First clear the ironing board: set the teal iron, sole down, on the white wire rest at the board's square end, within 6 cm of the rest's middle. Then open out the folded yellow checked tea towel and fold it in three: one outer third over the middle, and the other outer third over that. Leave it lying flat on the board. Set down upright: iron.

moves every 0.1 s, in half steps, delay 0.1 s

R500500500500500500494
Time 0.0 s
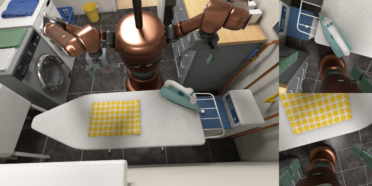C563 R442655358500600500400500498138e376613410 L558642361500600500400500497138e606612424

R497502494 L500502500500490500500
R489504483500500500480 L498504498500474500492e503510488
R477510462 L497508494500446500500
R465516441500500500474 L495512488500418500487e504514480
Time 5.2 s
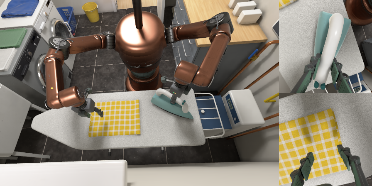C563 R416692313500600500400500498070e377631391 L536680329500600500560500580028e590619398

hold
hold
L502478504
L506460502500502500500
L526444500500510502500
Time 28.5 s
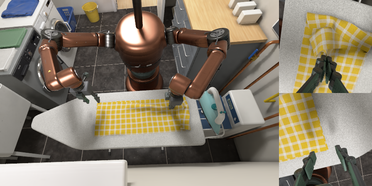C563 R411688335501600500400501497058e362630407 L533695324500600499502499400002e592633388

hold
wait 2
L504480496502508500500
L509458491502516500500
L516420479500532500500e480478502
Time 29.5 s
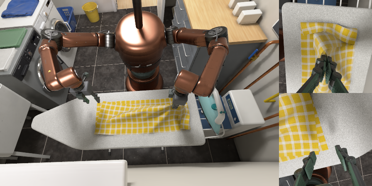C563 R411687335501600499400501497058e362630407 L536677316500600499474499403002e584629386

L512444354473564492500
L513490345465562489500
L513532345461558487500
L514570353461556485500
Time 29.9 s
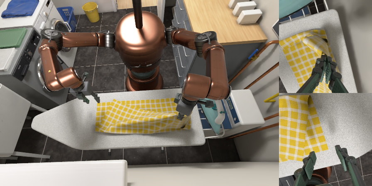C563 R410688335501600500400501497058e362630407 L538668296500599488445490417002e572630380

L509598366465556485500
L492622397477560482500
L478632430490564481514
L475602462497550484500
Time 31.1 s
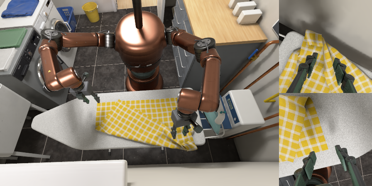C563 R410688335501600500400501497058e362630407 L538681287501596472402495479048e582634381

L559518661528516496504
L559520663528516498500e601494570
L557520663528516498504
L557520655528516498500
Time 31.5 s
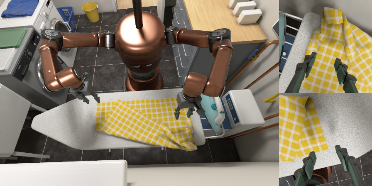C563 R411688335501600500400501497058e362630407 L546684309501599483401499487054e596633390

L552520643526514500500
L543516614522512500500
L531512585516508499500
L518506550
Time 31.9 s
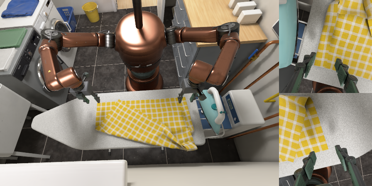C563 R411688335501600500400501497058e362630407 L555687332500600495400500495057e610635402

L508504525
L501502508504500500500
hold
hold
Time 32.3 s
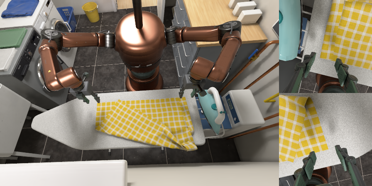C563 R411688335501600500400501497058e362630407 L557688339500600499400500497057e612636404

L494504502502500500494
L486510503500500500479
L472522504e489494491
L460530503500500500466
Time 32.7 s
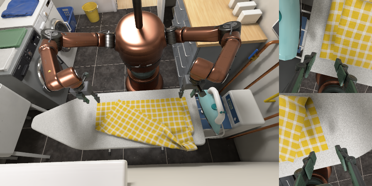C563 R411688335501600500400501497058e362630407 L555689339500600500400500497049e612636403

L450536504
L446540504502500500471
L448540504
L453540504500500502482
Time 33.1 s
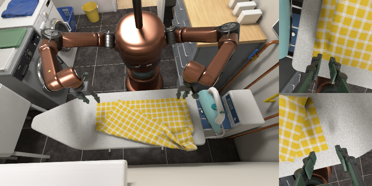C563 R411688335501600500400501497058e362630407 L548695339501600501400501497014e608636399

L464542503500500502500
L478544504
L500542504
L524536504
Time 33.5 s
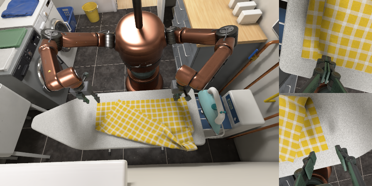C563 R411688335501600500400501497058e362630407 L542702340500600501400500497000e607638397

L548522504
L562512505e535508533
L570504506e537508537
L572500506e537508539
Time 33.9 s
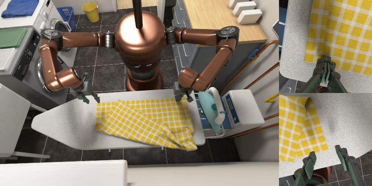C563 R411688335501600500400501497058e362630407 L548705340500600501400500497000e611640399

L572500506e535508539
L572500506
L572498504
L572498504
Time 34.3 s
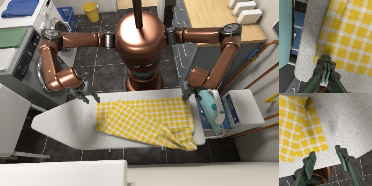C563 R411688335501600500400501497058e362630407 L561706341500600501400500497000e618641408

L570494504
L564484505
L544454506
L518428503500500500519
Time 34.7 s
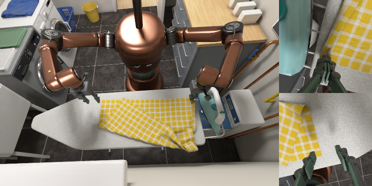C563 R411688335501600500400501497058e362630407 L572704342500600501400500497000e622643413

L494428502e488476499
L482450501500500498537
L474474500
L472488500500500498540
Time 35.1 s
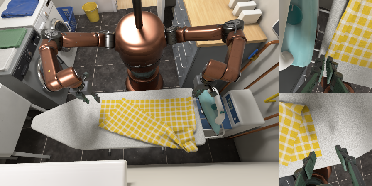C563 R411687335501600500400501497058e362630407 L572694342500600501400500497016e620639412

L468494499500500500532
L468494499500502500529
L474496502
L482496501
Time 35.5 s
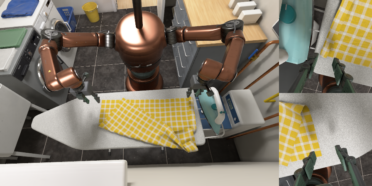C563 R411688335501600500400501497058e362630407 L567693342500600501400500497052e618638410

L490498501
hold
hold
hold
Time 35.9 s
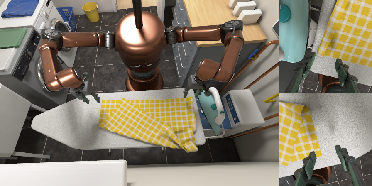C563 R411688335501600500400501497058e362630407 L565693342500600501400500498058e618638409

R511506509500502502500
R525516518500504502500 L500500500500500500495
R548530532500508502500 L506506500500502502500
R563540541500510500500e506494498 L512514501500506504487
R563548543500510500500 L516524501497510508500
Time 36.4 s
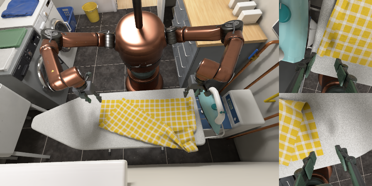C563 R415691338500600499400500500058e362629407 L565693342500600501400500498052e619639410

R555548539500508500500 L520534502497512508500
R536548525 L518540501497510508500
R521548516 L512544501500508506500
R507546507 L506542502e511512509
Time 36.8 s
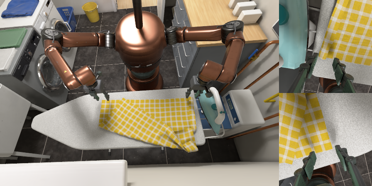C563 R423698343499600499400499504058e363629406 L568698342496600500400496504044e621641412

R504542502 L502538502e506506504
R500528502 L500526502
hold
hold
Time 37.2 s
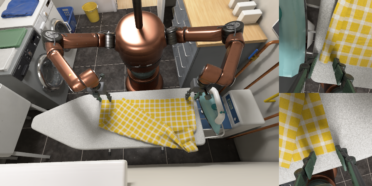C563 R424705344499600500400499504058e363631405 L569704342494600500400494506044e623643413

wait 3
R500504500
hold
R500506502
R502506500502500500490
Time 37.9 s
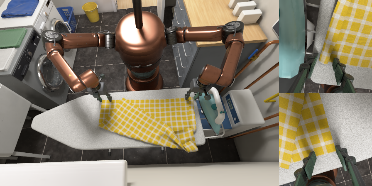C563 R424705344500600499400500504058e362631405 L569705342494600500400494506044e623643413

R506506500
R512504501502500500490
R514506501500500502490
R514506501500500502490
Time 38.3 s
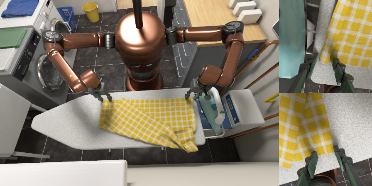C563 R426705344500600500400500504043e363631404 L569705342494600500400494506044e623643413

R516504501500500502490
R516504501500500502490
R516504501500500500490
R516504501500500500490
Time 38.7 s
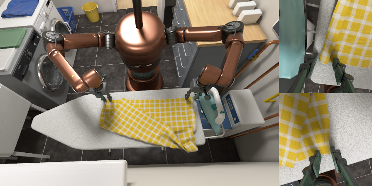C563 R428705344500600499400500504024e365631403 L569705342494600500400494506044e623643413

R516504501502500500490
R514504501502500500490
R510504501500500500493
hold
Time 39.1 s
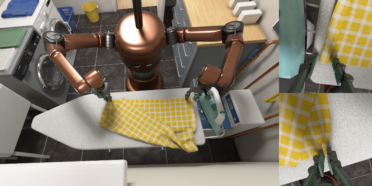C563 R431706344500600500400500505006e366630402 L569705342494600500400494506044e623643413

R502502500500500500497
hold
R504504498
hold
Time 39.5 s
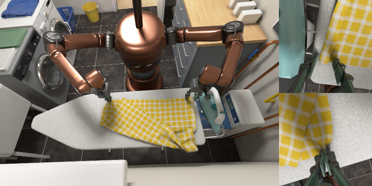C563 R431706344500600500400500505003e366630401 L569705342494600500400494506044e623643413

hold
R504504500500500500490
R502504500
hold
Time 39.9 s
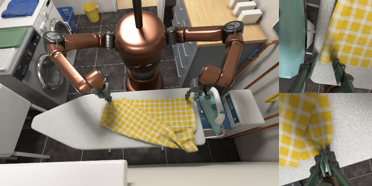C563 R431706344500600500400500505002e366630401 L569705342494600500400494506044e623643413

hold
L502498500500500498490
L506498500500500496480
L508496499
L512496499500500496477
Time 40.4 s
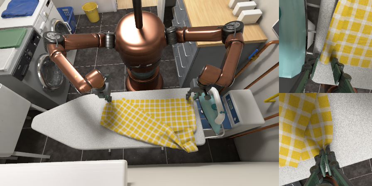C563 R431706344500600500400500505002e366630401 L569705342496600500400496506028e622643413

L514494499498500496500
L514494499498500496490
L514496499500500496493
L512498499500500496495
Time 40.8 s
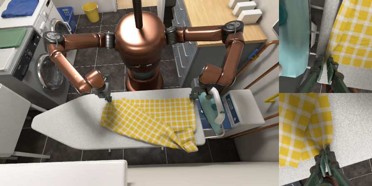C563 R431706344500600500400500505002e366630401 L571704342498600500400498506005e623643413

L512500499
L510502499500500496500
hold
L504502500500500498490
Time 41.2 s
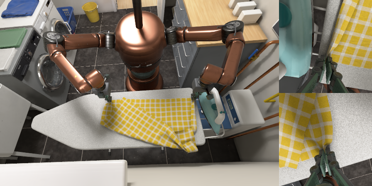C563 R431706344500600500400500505002e366630401 L573704342499600500400499506005e623643413

hold
hold
hold
hold
R497484494498500500500 L498486496498500500500
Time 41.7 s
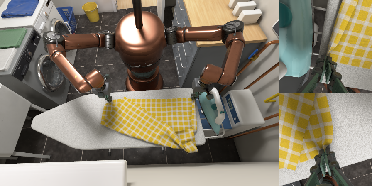C563 R431706344500600500400500505002e366630401 L573703342499600500400499506003e623643413

R491462487494498500500 L491462491496498500500
R482422476490498501500 L479426484492498499500
R472388470486498501500e500476526 L468392479488498499500e475460490
R465362461484498501500e504468528 L460368475484498499500
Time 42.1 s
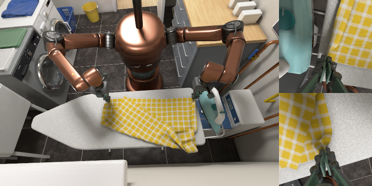C563 R429696341500600496400500503002e366629403 L570694340500600496400500505003e621640412

R461350457484498501500e508466527 L456354470482496499500
R462342455482496501500e512466521 L454348468482496499500
R462340455482496501500e519466516 L455346466482496499500
R462340453480498502500e525464510 L455346466480496500500
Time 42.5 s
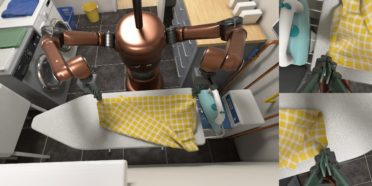C563 R423674334501599488400501502002e366625407 L564673335500599488400501503003e615633410

R462342451478500502500e530462506 L457346462478494500500
R464342445474502502500e534462505 L459346457474494500500
R467342439470502500500e538460503 L462346449470494500500
R470346431464506499500e540462501 L465348439464494501500
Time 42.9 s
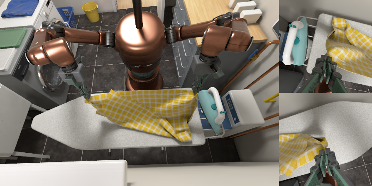C563 R417645324501596474400501501002e373617408 L557645327501597474400501500003e602621406

R472350423458508497500e540464501 L468352429460492501500
R477352418452512496500 L473354419454490502500
R477352412448514494500e533480493 L477354412450490502500
R478354406445516491500e531486489 L480354406448490504500
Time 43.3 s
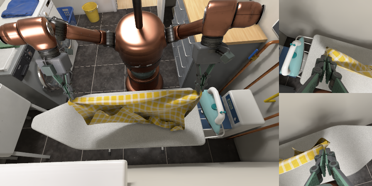C563 R413621311501587452400505506002e379612407 L552621314502588453400499495003e590613404

R480358400443516489500 L480356402445492506500
R481370394443514489500 L482368396445492506500
R483384388443512489500 L485384390445494506500
R485414384449508490500 L489416385450494504500
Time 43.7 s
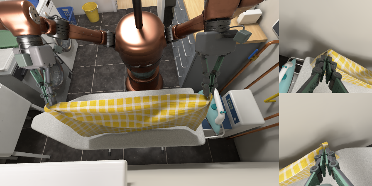C563 R409599295502569428402514511002e386610404 L549599298502571430401494492003e579609402

R490448383454506492500 L494448383456496502500
R496484383462504495500 L498484381462498501500
R497510385468502497500 L501508386468498499500
R502518404474502498500 L504520404474500500500
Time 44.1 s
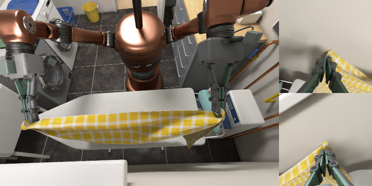C563 R408593276502552415403520510002e389613398 L548593279503555416401492491003e574611396

R502520424480500498500 L504520426480500500500
R502512454 L504514454
hold
R500502496496500500500
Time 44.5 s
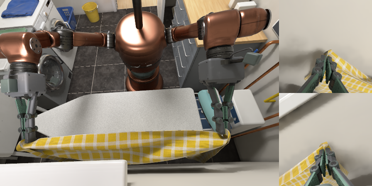C563 R408596266502545410403521508002e389617394 L548596269503547412401491492003e575615393

hold
L500500500
R500500500
hold
